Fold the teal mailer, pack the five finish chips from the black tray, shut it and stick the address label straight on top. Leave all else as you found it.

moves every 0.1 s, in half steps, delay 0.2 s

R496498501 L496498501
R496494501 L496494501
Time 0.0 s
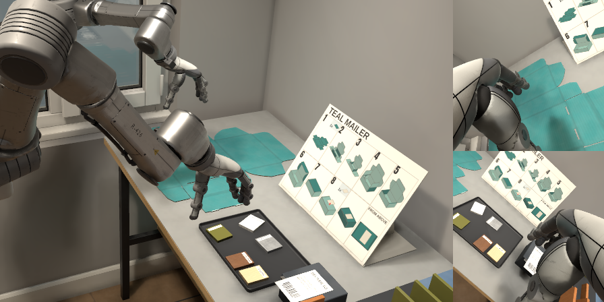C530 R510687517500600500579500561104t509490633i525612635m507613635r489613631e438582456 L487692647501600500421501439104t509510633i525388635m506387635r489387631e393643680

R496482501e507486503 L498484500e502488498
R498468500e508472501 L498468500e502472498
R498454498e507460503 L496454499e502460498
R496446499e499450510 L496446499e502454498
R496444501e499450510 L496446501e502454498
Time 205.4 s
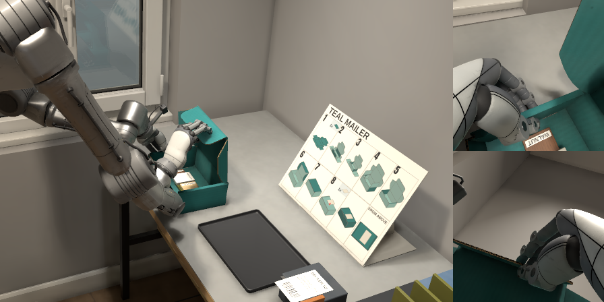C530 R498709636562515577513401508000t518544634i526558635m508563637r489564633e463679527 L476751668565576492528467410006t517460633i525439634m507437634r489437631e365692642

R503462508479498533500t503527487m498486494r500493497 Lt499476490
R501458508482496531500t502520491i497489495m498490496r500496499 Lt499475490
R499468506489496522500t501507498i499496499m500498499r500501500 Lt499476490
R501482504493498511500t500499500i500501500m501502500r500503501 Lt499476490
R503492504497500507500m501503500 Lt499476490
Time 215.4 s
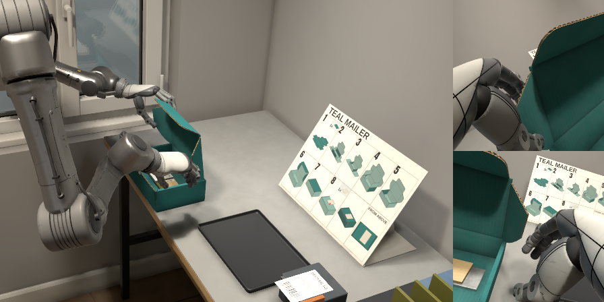C530 R482729603507590543596482521046t514520634i525582636m507582635r489582632e436685490 L465721682558577473419559491054t513484634i525414635m506414635r489414631e334666689

R490510514519566520500e405532582 L506494554
R490510516519566518500t500501500r500499500e427522581 L503498522m500499500
R488508514521566517500e462514574
R488506514521566517500m500499500e469510577
R490508516519566518500e454506587 L499496496
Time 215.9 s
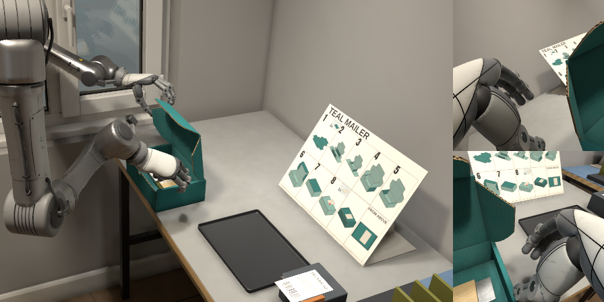C530 R480731607518584551593502464045t514520634i525581636m507581635r489582632e416692508 L465719694558576473419558491058t512487634i524412635m507412635r488411631e337656699

R490508518519564518500t500501500i500499500m500499500r500499500e447500594
R491510520521564517500e474496585
R490516518519564518500t500501500i500498500m500499500r500498500e508496570
R500532516514548514500t500501500r500497500e539498545
R510552513507528507500t500507499i500495499m500498500r500494500e556498524
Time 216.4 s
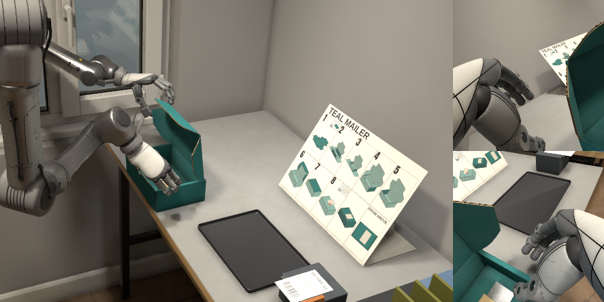C530 R478735613535579550553528420043t514521634i525580636m507580635r489580632e409693528 L465719694558576473419558491058t512487634i524412635m507412635r488411631e337656699

R518562510503512504500t500502500i500497500m500498500r500498500e549496515
R517558508t501505500i500495500m500495500r500496500
R511538505i500496500m500495500r500494500
R502516500t501505500i500494500m500494500r500493500
R500502498t501506500i500492500m500493500r500494500
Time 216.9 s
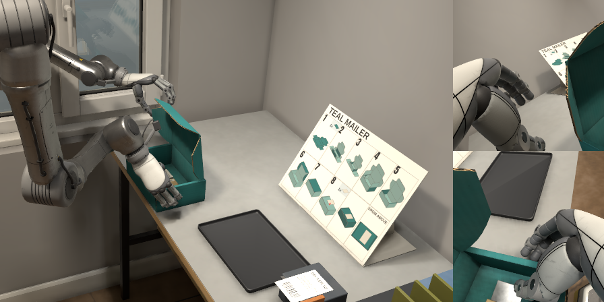C530 R481748615537579549545531416032t515526634i525574635m507575635r489574632e418692533 L465719694558577473419558491058t512487634i524412635m507412635r488411631e337657699

Rt501509500i500495500r500499500
Rt501503500i500494500m500495500
Rt500503500i500496500m500495500
Rt500501500i500499500m500498500r500499500
Rt500505499i500498499m500499499r500498499
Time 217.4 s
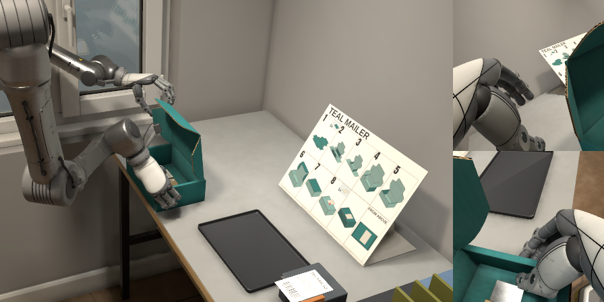C530 R482749615537579549545531416017t516534634i525565636m507568636r489571632e418692533 L465719694558577473419558491058t512487634i524412635m507412635r488411631e337657699

Rt501511497i499495498m500498498r500497499
Rt501516495i499492497m500496498r500497499
Rt501514495i499492497m500496498
Rt501514495i499492497m500494498
Rt500513495r500498499
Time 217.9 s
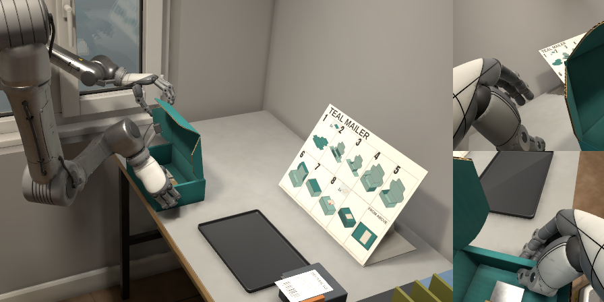C530 R482749615537579549545531416007t517541633i524562634m507566634r489568631e419692533 L465719694558577473419558491058t512487634i524412635m507412635r488411631e337657699

R500500498t500513495
Rt500513495i499492497
Rt500513495
Rt500513496m499495499
Rt500513496
Rt500514495
Rt500514495
R502500498t500514495i499492498m500494498
R518498499t500514495
R538498501t500515495r500499500
R551500501500502500500t500515494
R553500501t500515494
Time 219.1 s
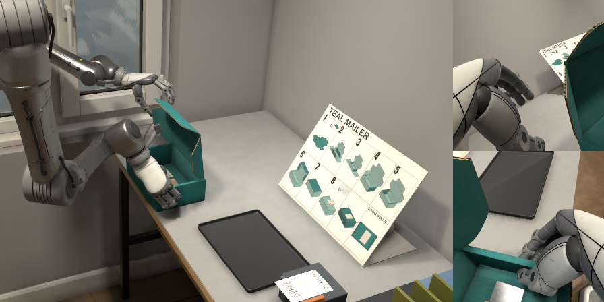C530 R485749616537579549546530416007t517540633i525561635m507565635r489568631e421692534 L465719694558576473419558491058t512487634i524412635m507412635r488411631e337657699

R553500501502502500500t500516494e540492512
R551498501502502500500t500516494e540492512
R553498501t500516494e537492517
R551498501500502500500t500514495i499495498m499495498e533492518
R532498499t500512496i499497498m499496498e524494513
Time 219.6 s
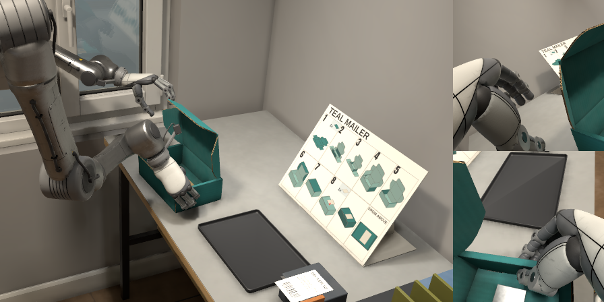C530 R499749616538579549544531416007t517540633i525560634m507565635r489569631e430690537 L465719694558577473419558491058t512487634i524412635m507412635r488411631e337657699

R512496498t500509497i499498499m500497499
R500496498t500503499i500499500m500499500r500499500
R498496498t500499500i501500500m501500500r500501500
R496496499i500501500m500501500
Rt500501500i500499500m500500499
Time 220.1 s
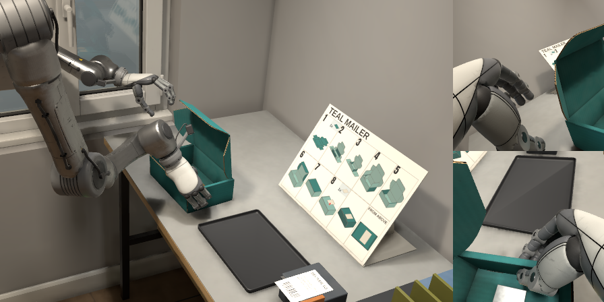C530 R504748617538579548544530415008t517539633i525561635m507566635r489569631e433689539 L465719694558577473419558491058t512487634i524412635m507412635r488411631e337657699

Rt500501500i499500500
R496492499t500499500i500501500m500501500r500501500
R489466493t499495500i500505500m500505500r500505500
R482434488t500497500m500502500r500501500
R485426482497488494500t499496500i500506500m500503500r500503500
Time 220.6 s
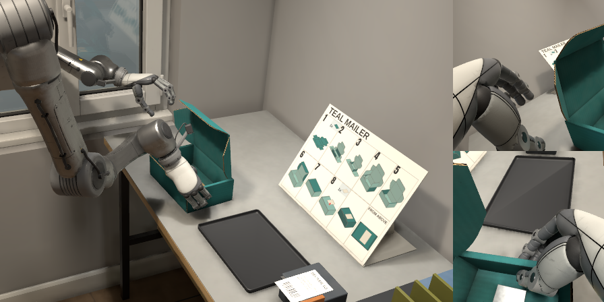C530 R502745616538579548544531416013t516536634i525563635m507568635r489572631e432689538 L465719694558577473419558491058t512487634i524412635m507412635r488411631e337657699

R493434481494470489500m500501500e514504445
R505454475490454483500t499494500i500506500m500504500r500506500e535500422
R514472472487444482500t499496500i500503500m500502500r500503500e547494408
R518482473487438480500t499494500i500505500m500504500r500505500e555488403
R519484475487436478500t499497500r500502500e561478402
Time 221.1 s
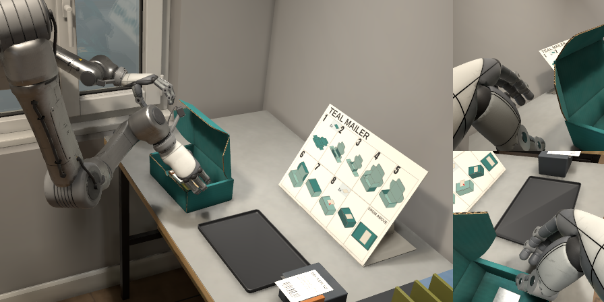C530 R501732612533579552565521427025t515531634i525571635m507572635r489577631e436690522 L465719694558576473419559491058t512487634i524412635m507412635r488411631e337657699

R518482473487436478500t499494500i500505500m500505500r500505500e565470404
R518482473487438480500t500497500i500502500m500503500r500502500e568460407
R519482475489438479500t499495500i500505500m500505500r500505500e572452413
R519480475489436479500t500498500i500503500m500502500r500502500e573442419
R518480473487436480500t499495500i500506500m500505500r500505500e574436425
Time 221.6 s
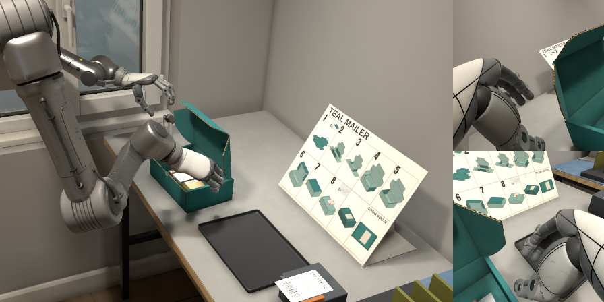C530 R506727606516581556597497478037t514524634i525577635m507578635r489582631e452682498 L465719694558576473419558491058t512487634i524412635m507412635r488411631e337656699

R518480473487436480500t499494500i500506500m500506500r500506500e574430435 L504498497500500502500t500498500i500501500m500502500r500501500
R519482477487436480500r500505500e575424445 L531492493504500514500m500501500r500503500
R521480481487436480500t500499500i500501500m500501500r499500500e575420459 L565484491506500529500t500492500i500504500m500502500r500506500
R528478486485438480500t500499500i500501500m499500500r500499500e579416477 L585480488508502539500t500498500i500502500m500502500r500502500
R536478497483440480500t500502500i500499500m500499500e587410498 L590480491510502541500t501496500i500505500m500505500r500504500
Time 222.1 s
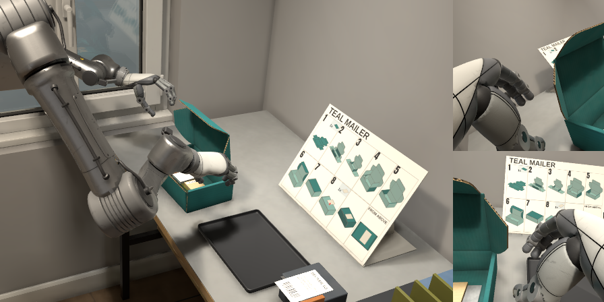C530 R510723601501587550591479535051t513517634i525584635m507585635r489589631e471664483 L471718693550583474414550493055t513484634i524414635m506413635r488414631e342660698

R550474525482448484500t500501500i500500501r500496500 L588480491510502541500t501496500i500505500m500505500r500505500
R564470553478462489500t500506500i500498500m500499500r500493500 L582482492509500537500i500505500m500505500
R573466570477472491500t500500501i500500501r500499500 L554486496508500525500t501496500i500505500m500505500r500504500
R571466571479476491500t500502500i500497500m500496500r500499500 Lt500496499i500502499m500502499
R545474546485486492500t500503500i500495500m500495500r500497500 Lt500499500i500501500m500501500
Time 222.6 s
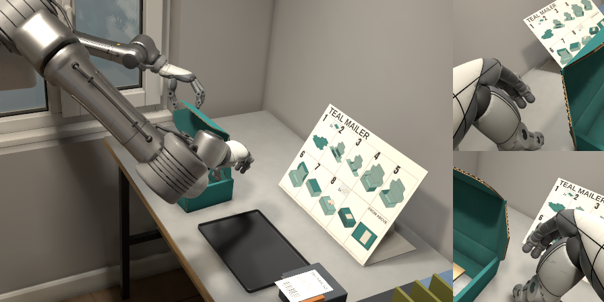C530 R522718607496594535568477570047t514521634i525583635m507584635r488583631e495641494 L491716691522595480402521496042t514478634i524420635m506419635r488420631e368660700

R514484516r500495500 Lt500498500i500502500m500501500
R499494496t500504500m500499500r500495500 Lt500493499i500505500m500503500
Rt501511498i499494499m500498499 Lt500499500i500501500m500501500
Rt500501500i500499500m500499500 Lt500502500
Rt500503500i500497500m500498500
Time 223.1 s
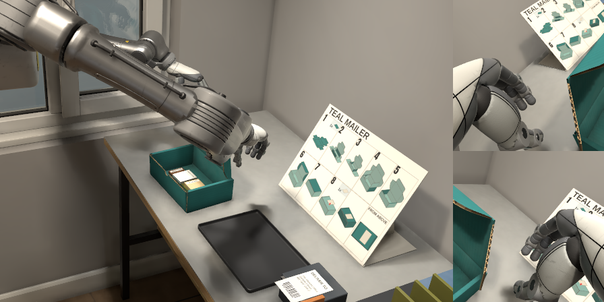C530 R530714614497597526561481577036t515526634i525577635m506579635r488579631e502632503 L491715691520596481402519497032t515472634i524425635m506423635r488422631e368660700

R498500502t499495501i501502501m500500501 L500500500
R498500502 L500500500
Ri500502500
hold
Rt500499500
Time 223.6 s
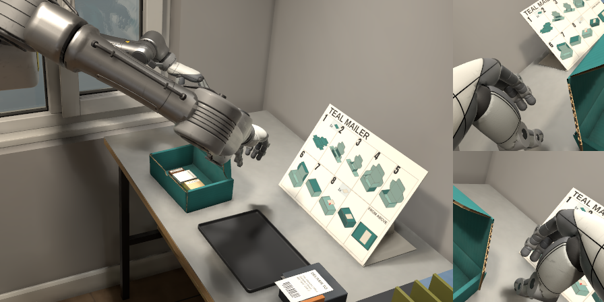C530 R530715615497597526561481577037t514525634i525577635m506578635r488578631e502633504 L491716691520596481402519497037t514476634i524423635m506422635r488422631e369660700

hold
R490498514497488496500m500499500r500499500 L492498485504502499500t500499500m500501500r500501500
R474496544494464487500 L478496457516508500500
R458496563494460485500t500502500i500499500e520476572 L477498437518506499500
R452498557497484496500t500501500e510492559 L492500432504494499500t500494499i500503499m500501499
R455502537506516513500t500502500i500498500m500498500r500498500e492526525 L506502443484476498500t500498500i500502500m500502500r500502500
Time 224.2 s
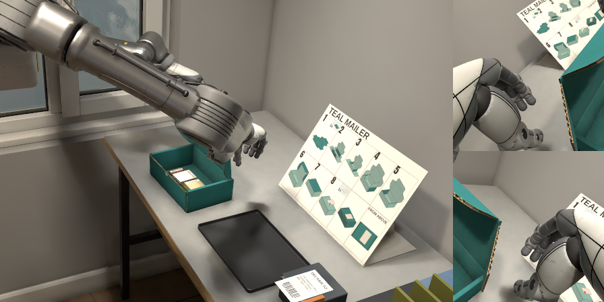C530 R526714622499597523544480588037t514524634i525577635m506577635r489577631e504630512 L488715684519597488402520501036t514475634i524423635m506423635r489423631e366664697

R464504517516542526500t500504500i500498500e473560492 L504502457469456496500t500496500i500502500m500501500
R465508497520544523500t501509498i500496499m500497499r500496500 L487506465473456492500t500493499i500504500m500502500r500504500
R454514478519524505500t501517496i499492498m500495498 L464512463490476485500t501484496i500508498m500505499
R454514474515506490500t502519495i499490498m500494498 L459514467502494484500t501481495i499510498m500506499
R471510484t501513496r500496500 L473508482505500489500t501486496m500505499
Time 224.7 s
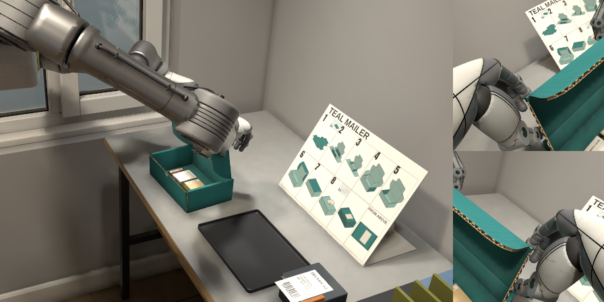C530 R517716627492594533565480573028t515530633i525574635m506574635r489574631e497643508 L488717674528594478406521472028t515470634i524427635m506425635r489426631e359679677

Rt500507498i500495499m500498500r500495500 Lt499496500i500503500m500502500r500505500
Rt499503500m500499501r500495500 Lt499501501i500501500r500506500
Rt499500501i500497500m500500501 Lt499503501r500506500
R496502499502500500500t499499501i500498500r500498500 L497504496t499502501m500500501
R476506489505500495500t499498501r500498500 L480508487501502496500t499502501i500500501m500499501r500501500
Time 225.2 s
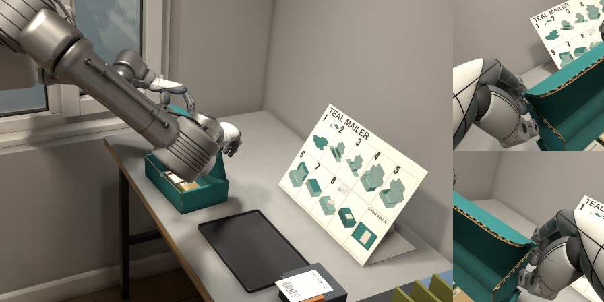C530 R512718624497593537564473572015t517538632i524569634m506569634r489568631e493649505 L484718671534592480408528472016t516463633i524431634m506431634r489432631e355681673

R456514478507498491500i500499500 L460516475505502489500t499504501i501498501r500497500
R447524471510498488500t499498501i500501501r500501500e442560460 L451526469506502485500t499505501i501497501m500498500r500494500
R449532471512498486500t499496501i500502501m500502501r500504500 L451532469508504483500t499505500
R456540474516496484500t499494501i500503501r500506500 L458542472509504480500t499504500
R463546481520496483500m500502501 L464550477509504477500t499503500
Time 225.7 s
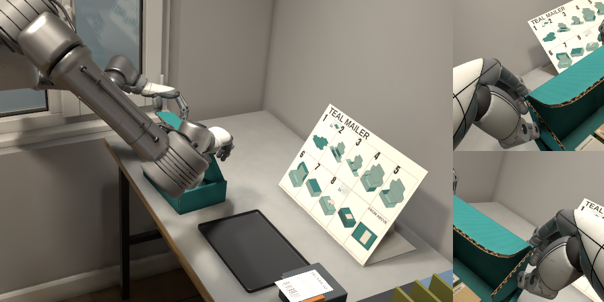C530 R504722620504590543561464571019t516534633i525570635m506570635r489568631e482660497 L475723666541589483410537475024t515469634i525429635m506429635r489428631e344684665

R469546482520496483500t499496501 L471548480507504477500
R476542485516496486500m500501500 L475542483505504479500t500501501
R479540483512498488500t500499500 L478536485503504481500
R485534480509500493500 L482528490502502488500
R490518485 L491514495501500494500t500499500i499502499
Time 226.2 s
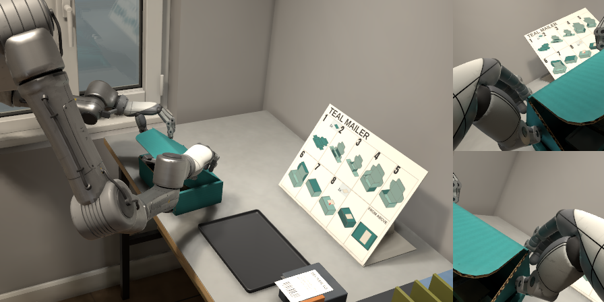C530 R498731617513582556552447567028t515528635i525572636m506572635r489572631e438687499 L469732662556582487417553480029t515472634i525427636m506428635r489428631e335687651

Lt500498499
Rt500501500 Lt500497499
Ri500499499 Li500502500
Ri500500499m500501500r500501500 Lt501496500i500501500r500501500
R507492491502502502500t500498500i500503499m500503500r500504500 L495492509498498498500i500499500m500499500
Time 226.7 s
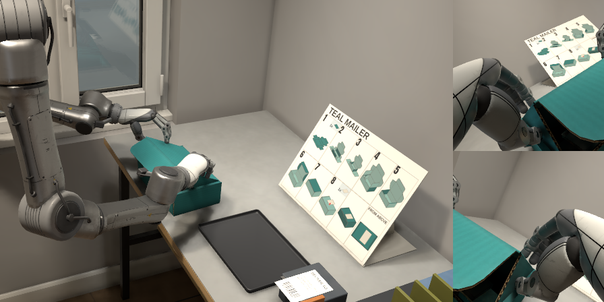C530 R496734615515580558551444565028t515528634i525573636m506572635r489572631e426691504 L468734661559580487420557481029t515474634i525428635m506428635r489428631e335687649

R519480479507506503500t500499500i500501500m500501500r500501500 L492482525495494497500t500498500r500499500
R528474472507508503500t499496500i500504500m500504500r500504500 L487474536493492495500t500503499i500496500m500495500r500495500
R530472471507508503500t499495500i500504501m500505500r500504500 L485472538493492495500t499506499i500495500m500494500r500493500
R523478480507506503500t499496500i500504500 L490478528t499506500i500495500r500494500
R509490491 L496490513498498498500i500498500
